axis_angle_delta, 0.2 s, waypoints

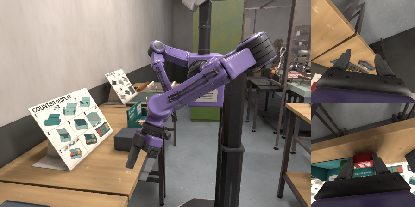R 350 -7 910, 63 -7 -78, 10 100 -1, 55. L 281 594 993, 33 33 -89, -70 71 1, 70. Base. Camera 117 1158 1374, 16 -95 -27, -99 -16 -3

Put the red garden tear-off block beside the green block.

right position: 0.0 0.1 -0.7; rotation: 0.27 0.09 0.96 0.8; gripper: 4.8
left position: 0.0 -0.1 0.0; rotation: -0.05 -0.63 -0.78 0.5
base: 0.0 0.0 0.0
